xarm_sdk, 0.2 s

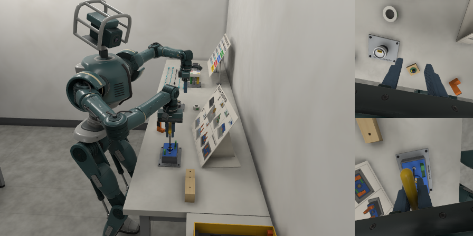R 417 -142 156, -1 0 -100, -96 -28 1, 13. L 344 379 178, 0 0 -100, 25 -97 0, 42. Base. Camera 793 -1294 851, -25 86 -45, 96 29 2
right.set_servo_cartesian([416.9, -142.4, 156.0, 179.7, 0.1, -73.7])
right.set_gripper_position(101)
left.set_servo_cartesian([344.4, 379.3, 178.4, -179.9, 0.2, 14.5])
left.set_gripper_position(326)
base.move(0.0, 0.0, 0.0)

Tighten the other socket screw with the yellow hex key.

right.set_servo_cartesian([416.4, -142.1, 156.6, 179.7, 0.1, -46.0])
right.set_gripper_position(3)
left.set_servo_cartesian([344.4, 379.1, 178.3, -179.9, 0.2, 14.5])
base.move(0.1, -0.1, 0.0)
